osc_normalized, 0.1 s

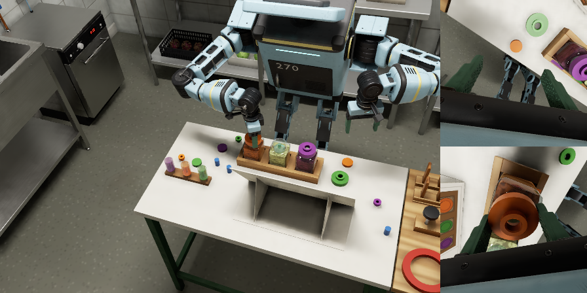R 401 -109 133, 0 0 -100, -86 -51 0, 66. L 340 289 241, 0 0 -100, 38 -92 0, 87. Base. Camera 1487 336 1410, -59 -32 -74, -37 92 -11

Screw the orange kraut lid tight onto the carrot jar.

[0.002, 0.000, 0.000, 0.000, 0.000, 0.000, -0.45, 0.000, 0.000, 0.000, 0.000, 0.000, 0.000, -0.59, 0.000, 0.000, 0.000]
